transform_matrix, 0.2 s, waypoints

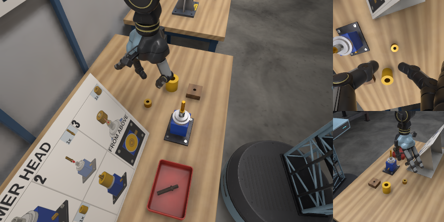R 763 -115 175, 0 -3 -100, 85 -53 2, 41, tips 0 -33 175, 30 118 162, 0 31 178, -30 125 157. Camera 696 322 618, 1 -57 -82, -100 -6 2
matrix: 0.532 0.847 0.004 0.763 0.846 -0.532 -0.035 -0.115 -0.027 0.022 -0.999 0.175; gripper: 0.041; thumb: 0.000 -0.033 0.175; index: 0.030 0.118 0.162; middle: 0.000 0.031 0.178; ring: -0.030 0.125 0.157

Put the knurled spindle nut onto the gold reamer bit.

matrix: 0.176 0.984 0.006 0.781 0.984 -0.176 -0.017 -0.129 -0.015 0.009 -1.000 0.134; index: 0.030 0.122 0.159; middle: 0.000 0.030 0.178
